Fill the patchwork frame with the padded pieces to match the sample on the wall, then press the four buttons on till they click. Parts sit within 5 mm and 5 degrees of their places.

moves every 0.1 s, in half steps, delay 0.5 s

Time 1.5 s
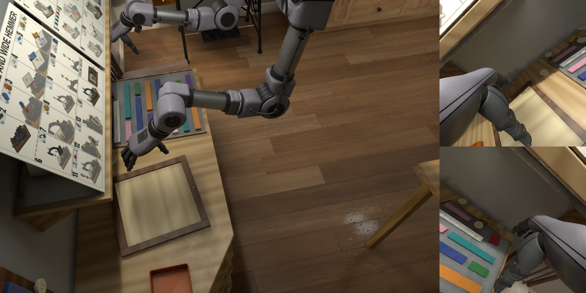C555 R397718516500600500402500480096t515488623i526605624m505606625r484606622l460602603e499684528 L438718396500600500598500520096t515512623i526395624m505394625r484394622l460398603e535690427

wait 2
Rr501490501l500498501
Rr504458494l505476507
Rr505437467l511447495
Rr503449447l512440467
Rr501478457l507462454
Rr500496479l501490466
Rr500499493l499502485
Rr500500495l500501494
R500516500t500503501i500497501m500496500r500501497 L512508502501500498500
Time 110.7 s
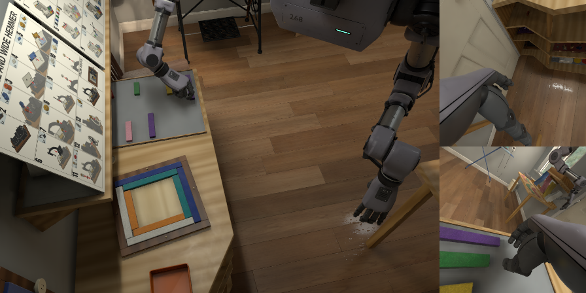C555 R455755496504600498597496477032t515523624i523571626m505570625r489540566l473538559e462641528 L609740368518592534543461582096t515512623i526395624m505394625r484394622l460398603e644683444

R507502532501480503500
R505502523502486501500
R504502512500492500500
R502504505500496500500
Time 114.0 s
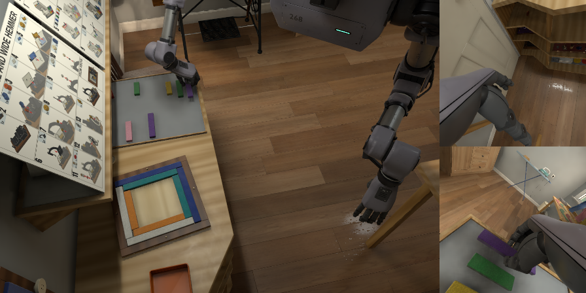C555 R459756512499600500598501520020t515528625i522563626m505563625r489540562l473538556e466639533 L609740368518592534543461582096t515512623i526395624m505394625r484394622l460398603e644683444

R480500395498522506500
R480500397497524508500
R480500397497528508500
R480500395497532508500
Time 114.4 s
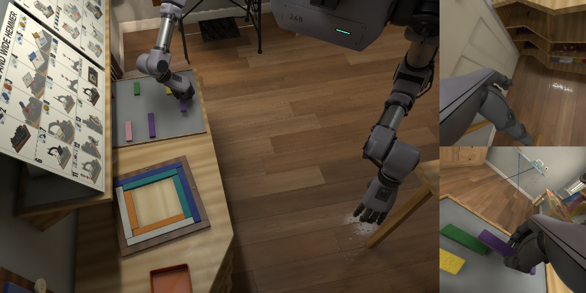C555 R454754489498600499599502511020t515528625i522563626m505563625r488541561l473539554e466648527 L609740368518592534543462582096t515512623i526395624m505394625r484394622l460398603e644683444

R481500400497532508500
R482500402499534508500
R481500404499534510500
R484500409499536510500
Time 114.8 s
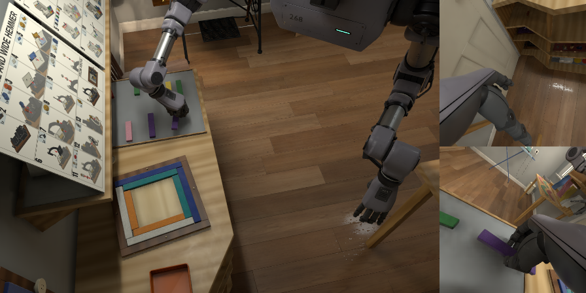C555 R449754464493600498599507492020t515528625i522563626m505563625r488541561l473539554e470664515 L609740368518592534543462582096t515512623i526395624m505394625r484394622l460398603e644683444

R485500418500534511500
R485500422501534509500
R486500421501536509500
R485500424501534509500
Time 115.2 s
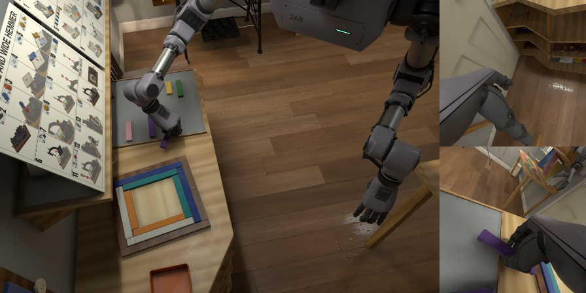C555 R445754444488599500595511471020t515528625i522563626m505563625r488541561l473539554e473673506 L609740368518592534543462582096t515512623i526395624m505394625r484394622l460398603e644683444

R486500427503534510500
R486500431503534510500
R488500432503536510500
R488500434506536508500
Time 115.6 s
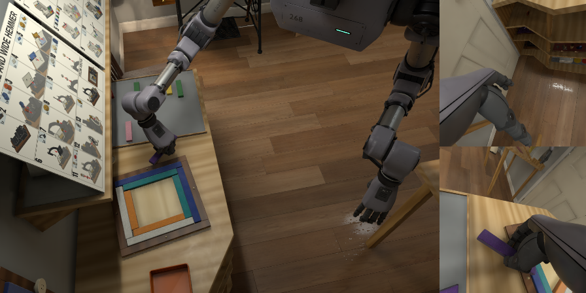C555 R442754426482598504583518447020t515528625i522563626m505563625r488541561l473539554e478681493 L609740368518592534543462582096t515512623i526395624m505394625r484394622l460398603e644683444

R489500436506534508500
R489498441506530508500
R492498452504526506500
R493498466502520505500
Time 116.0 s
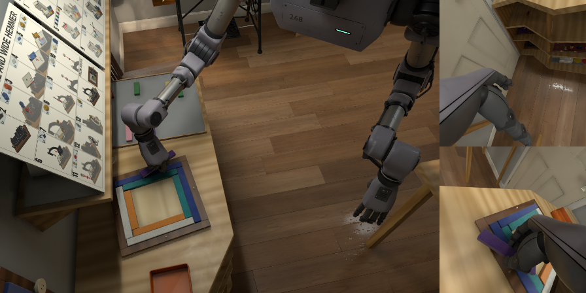C555 R438754410478597512565524427020t515528625i522563626m505563625r488541561l473539554e482686479 L609740368518592534543462582096t515512623i526395624m505394625r484394622l460398603e644683444

R495498477503514503500
R498498487501508503500
R498498493
hold
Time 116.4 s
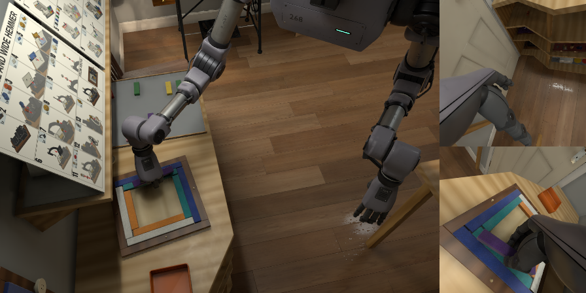C555 R436754396477595522542530414020t515528625i522563626m505563625r488541561l473539554e487688463 L609740368518592534543462582096t515512623i526395624m505394625r484394622l460398603e644683444

R498500499500500500500
hold
hold
R500504500504502499500
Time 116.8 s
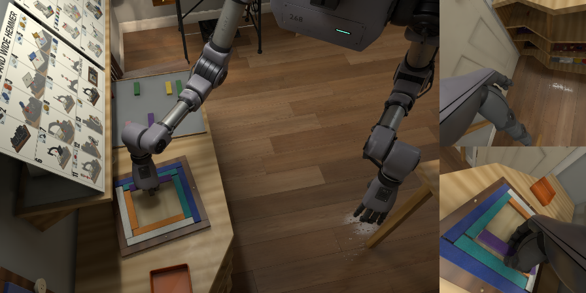C555 R435754390478594526531532411020t515528625i522563626m505563625r488541561l473539554e488688457 L609740367518592534543462582096t515512623i526395624m505394625r484394622l460398603e644683444

R499508497508504501500
R499514497506502500500
R500520500
R501518503500498500500
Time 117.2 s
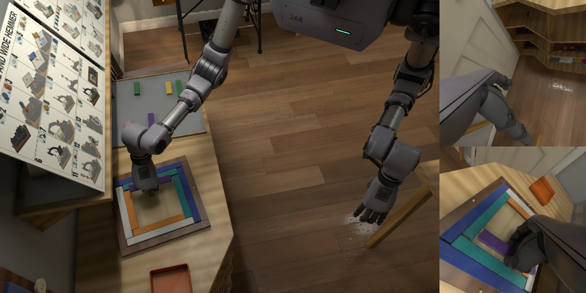C555 R434754390478594526531532411020t515528625i522563626m505563625r488541561l473539554e488688456 L609740368518592534543462582096t515512623i526395624m505394625r484394622l460398603e644683444

R503514503500496500500
R504508506
R505506504501498496500
R501508503503500491500t502507498r500500499
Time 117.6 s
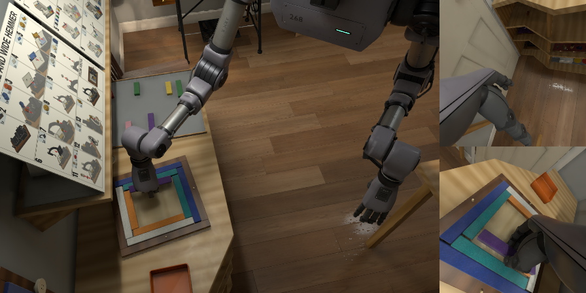C555 R434755390478593530530536411020t515528625i522563626m505563625r488541561l473539554e488687454 L609740367518592534543462582096t515512623i526395624m505394625r484394622l460398603e644683444

R498510499505500487500
R496510499505502487500
R494508498504502489500t501505499i500497499m500498499
R496504501503500492500t500502500i500499500m500499500
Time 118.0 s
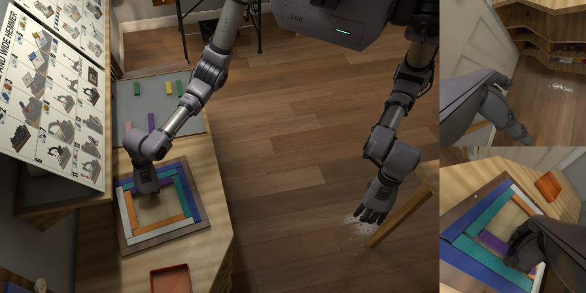C555 R435759391478593530531536412020t515528625i522563626m505563625r488541561l473539554e489687453 L609740368518592534543462582096t515512623i526395624m505394625r484394622l460398603e644683444

Rt499500500i500501500m500501500
R500500500t500499500
Rt500499500i500501500m500501500
Rt500499500i500501500m500501500
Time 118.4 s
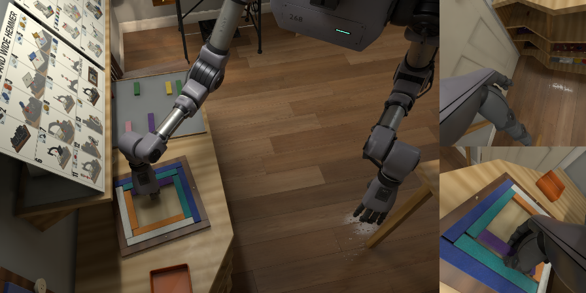C555 R435761391486593533534536413020t515528624i522563626m505563625r488541560l473539554e485685449 L609740368518592534543462582096t515512623i526395624m505394625r484394622l460398603e644683444

Rt500497500i500503500m500503500
Rt500495500i501506500m500506500r500500502l500499502
Rt500497500m500505500r500499504l500499503
Rt500499500r500499505l500499504
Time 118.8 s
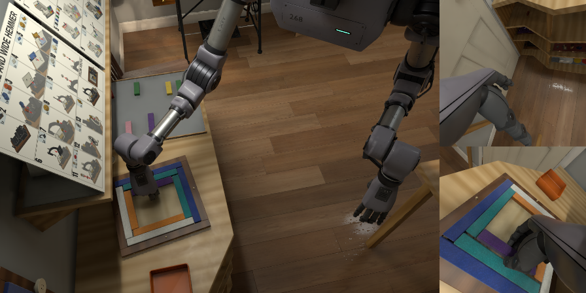C555 R434761391489593534535536414023t515526625i522565626m505564626r488541560l473539554e483684448 L609740368518592534543462582096t515512623i526395624m505394625r484394622l460398603e644683444

Rt500501500i500503500
Ri500503500r500500502l500500502
R499502502i500503500
R496498511i500503500r500500501
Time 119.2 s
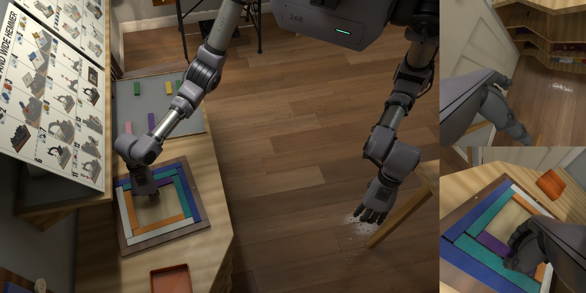C555 R434761391489593534535536414029t515523625i522567626m505568625r488541560l473539555e483684447 L609740368518592534543462582096t515512623i526395624m505394625r484394622l460398603e644683444

R493496521
R493496519
R497498509i500499500
R503500492
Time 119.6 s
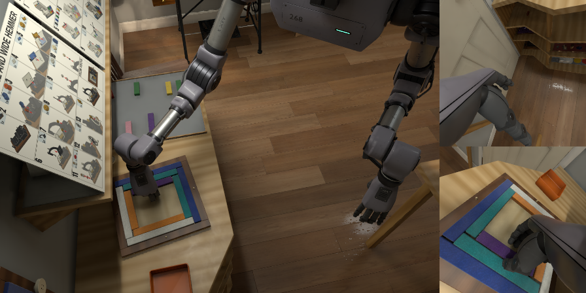C555 R434761391489593534535536413032t515523625i522569625m505570625r489540565l473538559e483684448 L609740368518592534543462582096t515512623i526395624m505394625r484394622l460398603e644683444

R507498481i500498500
R507486481
R504478489
R501484496
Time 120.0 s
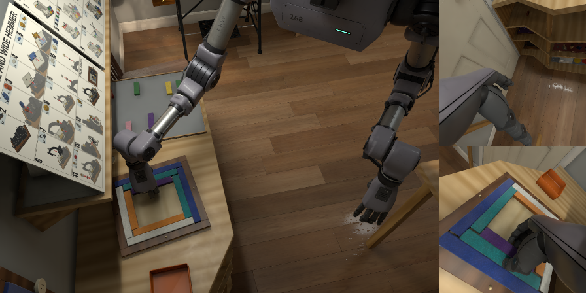C555 R433760394489593534535536413034t515523625i523572625m505571626r489540566l473538559e482684451 L609740368518592534543461582096t515512623i526395624m505394625r484394622l460398603e644683444

hold
hold
hold
R499488510498508499500
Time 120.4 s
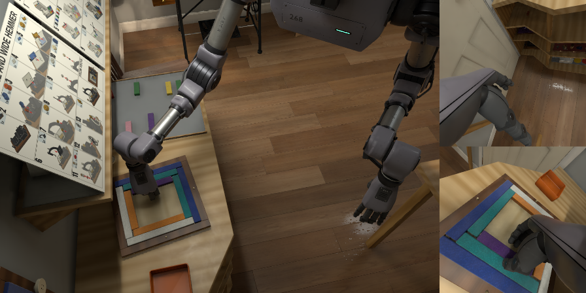C555 R434759391489593534535536414033t515523625i523571625m505571626r489540566l473538559e483684449 L609740367518592534543462582096t515512623i526395624m505394625r484394622l460398603e644683444

R496476524496518499500
R494478540496526499500
R491486548494532498500
R490492552492534499500
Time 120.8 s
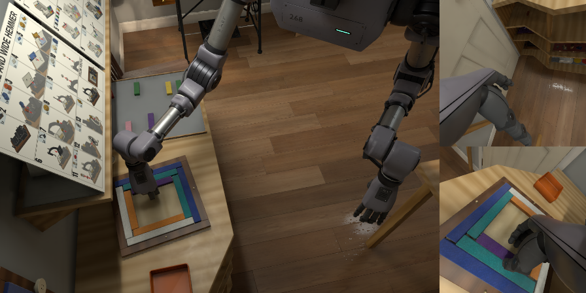C555 R434757391489593534535536414033t515523625i523571625m505571626r489540566l473538559e483684449 L609740368518592534543462582096t515512623i526395624m505394625r484394622l460398603e644683444

R491496554492536499500
R492500552492536499500
R492500552492536499500
R491500554493536502500
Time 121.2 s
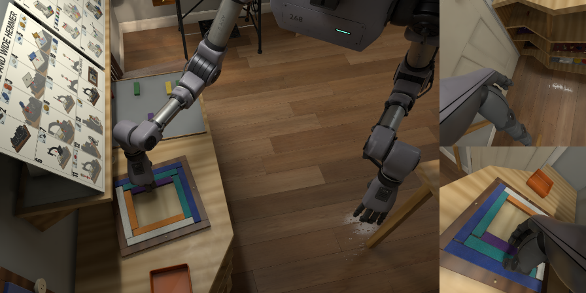C555 R433753397494594533522533408032t515523625i523571625m505571626r489540566l473538559e483686458 L609740368518592534543461582096t515512623i526395624m505394625r484394622l460398603e644683444

R491502554493536502500
R492502552493534502500
R492500552493534502500
R492500552492534504500
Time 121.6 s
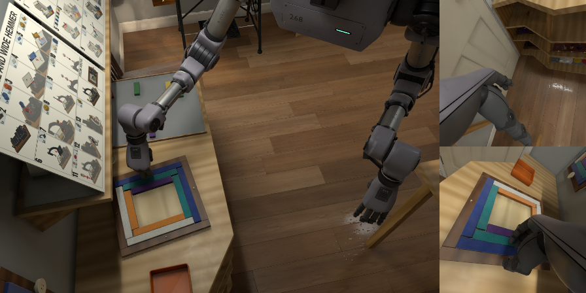C555 R432752408503596527496527404032t515523625i523570625m505571626r489540566l473538559e482686476 L609740367518592534543461582096t515512623i526395624m505394625r484394622l460398603e644683444

R494500553494536504500
R494500553494536504500
R492500552494534504500
R492502552494534504500
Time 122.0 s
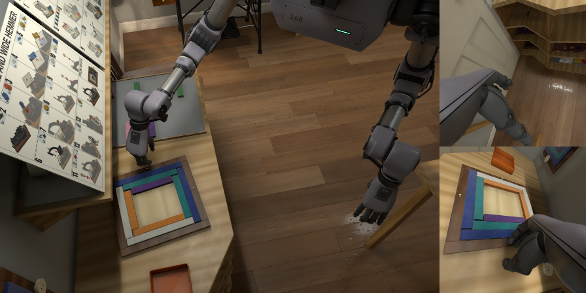C555 R430752420508598520469522407032t515523625i523570625m505571626r489540566l473538559e482683492 L609740368518592534543461582096t515512623i526395624m505394625r484394622l460398603e644683444

R493500555494536506500
R496500554495536507500
R494502551495536507500
R494502551495536507500
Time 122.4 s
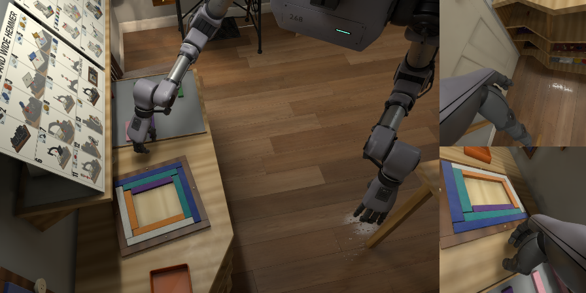C555 R428752431510599513445516418032t515523625i523570625m505571626r489540566l473538559e483678506 L609740368518592534543461582096t515512623i526395624m505394625r484394622l460398603e644683444

R494502553495536507500
R494502553495536507500
R494504551497536508500
R494508547498534506500
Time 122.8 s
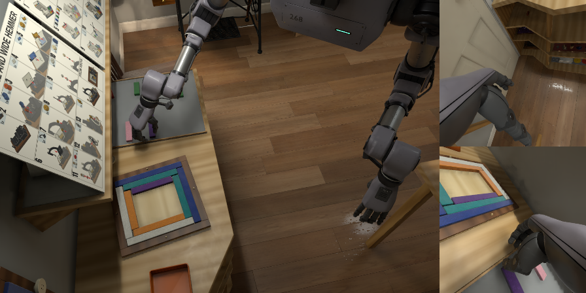C555 R427752443508599506424510435032t515523625i523570625m505571626r489540566l473538559e485673517 L609740368518592534543461582096t515512623i526395624m505394625r484394622l460398603e644683444

R497510539498528506500
R498508529499520504500
R499508521501514503500
R498508512501508503500
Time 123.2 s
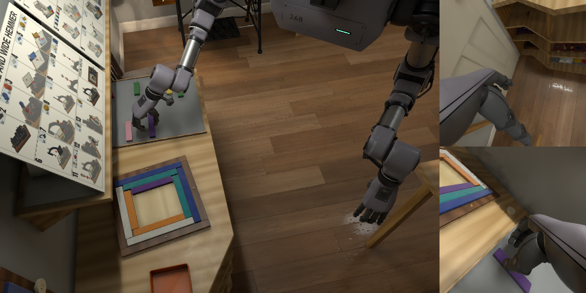C555 R425752454504600501410504458032t515523625i523570625m505571626r489540566l473538559e487668524 L609740368518592534543461582096t515512623i526395624m505394625r484394622l460398603e644683444

R498508506499504502500
R499504502500502500500
R500500500
hold
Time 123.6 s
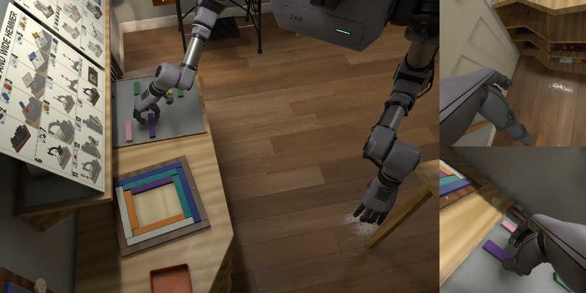C555 R424754462501600500403501476032t515523625i523570625m505571626r489540566l473538559e490667527 L609740368518592534543461582096t515512623i526395624m505394625r484394622l460398603e644683444

hold
R499520502
R499540502
R501538498
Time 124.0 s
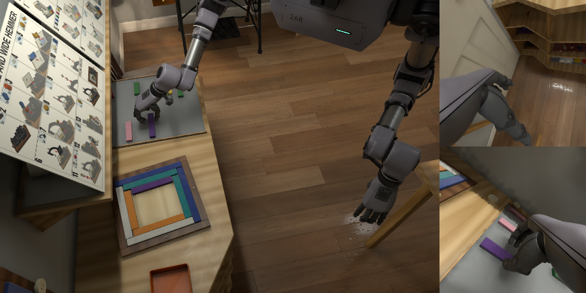C555 R424755463500600500402500479032t515523625i523570625m505571626r489540566l473538559e491668526 L609740368518592534543462582096t515512623i526395624m505394625r484394622l460398603e644683444

R501524498
R500510500
hold
hold
Rt500503500i500498500m500498500
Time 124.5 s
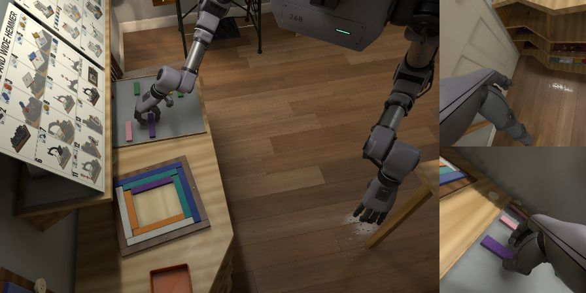C555 R424760463500600500402500479032t515523625i523570625m505571626r489540566l473538559e493671524 L609740368518592534543462582096t515512623i526395624m505394625r484394622l460398603e644683444

Rt500506500i500495500m500494500
hold
Rt500505500i500495500m500494500
Rt500505500i500495500m500494500
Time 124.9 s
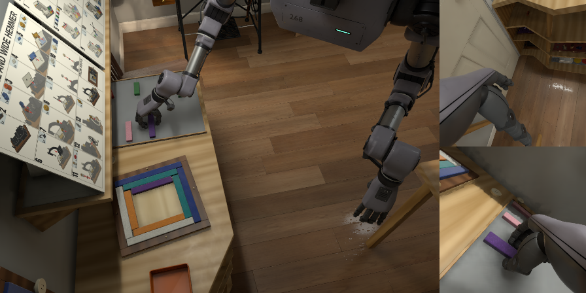C555 R424763463500600500402500479032t515523625i523570625m505571626r489540566l473538559e494673521 L609740368518592534543462582096t515512623i526395624m505394625r484394622l460398603e644683444

Rt500501500i500499500m500499500
Rt500506498i500498499m500498498r500500499l500500499
Rm500498498r500500497l500500497
R500496500t500508498i500496499m500495498
R498476499m500495499r500500497
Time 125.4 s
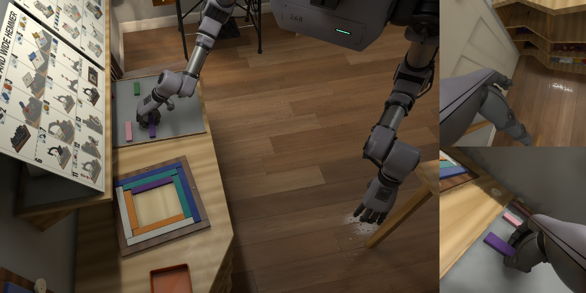C555 R424763463500600500402500479022t515528625i522566625m505565626r489540566l473538559e494673521 L609740368518592534543462582096t515512623i526395624m505394625r484394622l460398603e644683444

R501458492t501507499r500500497l500501498
R512454462503498497500
R523460430505498491500
R528476410506496489500r500501499l500500499
R529492406506496489500
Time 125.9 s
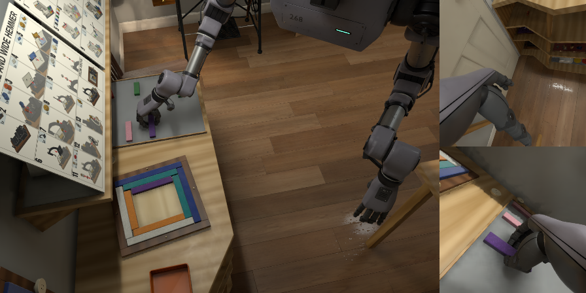C555 R424762463500600500402500479021t515529624i522565625m505565625r489540564l473538557e494673522 L609740368518592534543462582096t515512623i526395624m505394625r484394622l460398603e644683444

R530498405505496491500
R531500403507496492500
R529500406508496490500
R530500405506496489500
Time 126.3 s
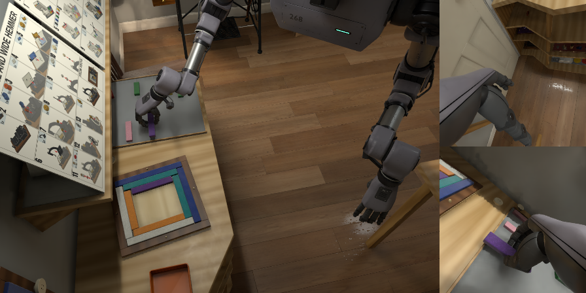C555 R427753455503600502403503478020t515529625i522564625m505564626r489540561l473539555e493672522 L609740368518592534543461582096t515512623i526395624m505394625r484394622l460398603e644683444

R531500403508494490500
R530500405507494492500
R529500406505496491500
R529500406505496491500
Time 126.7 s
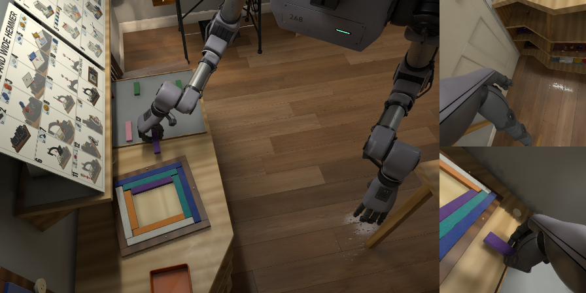C555 R433752435510599507404511475020t515529625i522564625m505564626r488541560l473539554e500686503 L609740368518592534543462582096t515512623i526395624m505394625r484394622l460398603e644683444

R528500404507496492500
R529500408507496492500
R526502416505494491500
R523504425505496493500
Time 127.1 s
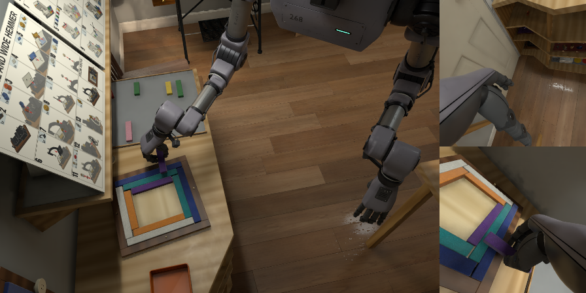C555 R441752414516598513406519472020t515529625i522564625m505564626r488541560l473539554e506692479 L609740367518592534543462582096t515512623i526395624m505394625r484394622l460398603e644683444

R518504445504498495500
R514506462503498497500
R507506479
R501504490
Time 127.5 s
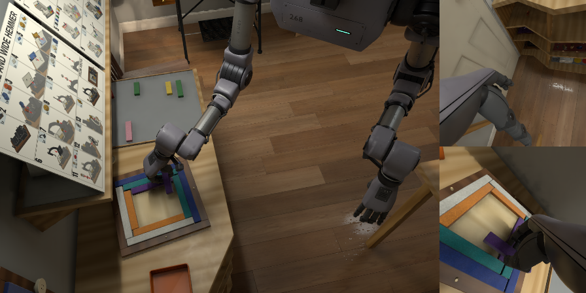C555 R447752393522596518408527471020t515529625i522564625m505564626r488541560l473539554e509692456 L609740367518592534543462582096t515512623i526395624m505394625r484394622l460398603e644683444

R499502496
R500502500
hold
hold
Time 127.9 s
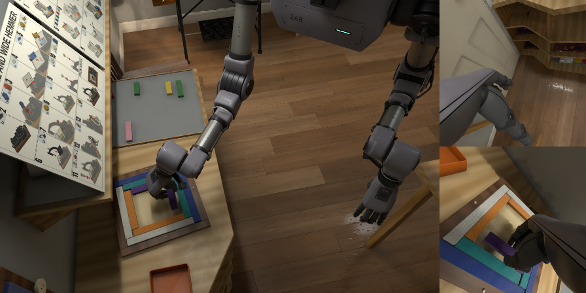C555 R452753381526594522410532470020t515529625i522564625m505564626r488541560l473539554e509689443 L609740367518592534543462582096t515512623i526395624m505394625r484394622l460398603e644683444

R497502501501498496500
R497508501503496492500
R498514499
R500520500501498498500
R503518497
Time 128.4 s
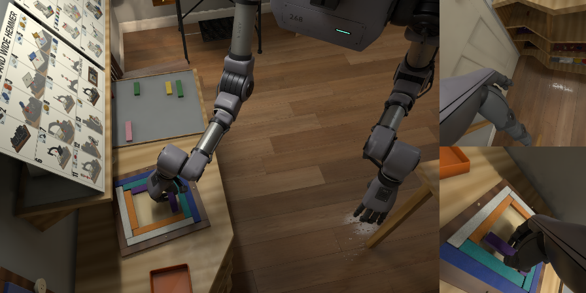C555 R452754379526594522410532469020t515529625i522564625m505564626r488541560l473539554e509688442 L609740368518592534543462582096t515512623i526395624m505394625r484394622l460398603e644683444

R504512495500496500500
R506508494498496499500
R506506496496498499500
R503508499491500497500
